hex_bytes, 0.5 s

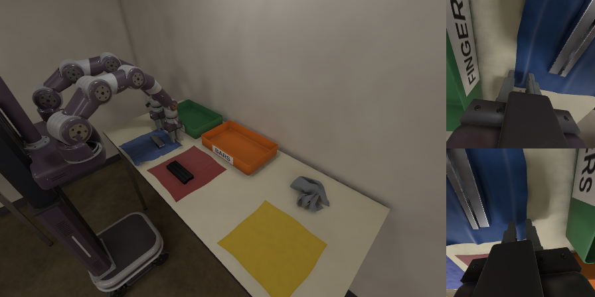R -305 731 1022, -4 100 -3, 72 5 69, 23. L -420 730 1154, -3 100 -3, -72 -5 -69, 28. Base. Camera 760, -2 62 78, 100 3 0

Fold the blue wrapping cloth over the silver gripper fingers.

80782C8AD800800800C1F8187E78B280580C7FFC08800800800
